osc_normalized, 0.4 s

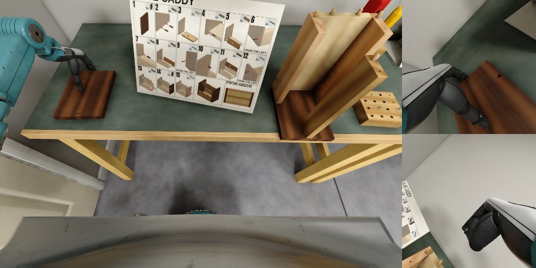R 581 -299 1182, 58 27 -77, 70 32 64, 0, tips 21 44 80, 18 46 124, 6 44 74. L 629 418 829, -19 0 -98, -98 -3 19, 96, tips 15 12 123, 21 -107 124, 5 -107 125. Base. Head 0 62. Camera 150 0 1300, 47 0 -88, 0 -100 0

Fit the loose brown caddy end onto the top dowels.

[0.000, 0.000, 0.000, 0.000, 0.000, 0.000, 1.00, 0.000, 0.000, 0.000, 0.000, 0.000, 0.000, 0.000, 0.000, 0.000, -0.180, -0.002, -0.008, 0.000, 0.000, 0.000, -1.00, 0.000, 0.000, 0.000, 0.000, 0.000, 0.000, -0.008, 0.000, -0.002, 0.000, 0.000, 0.000, 0.000, 0.000]
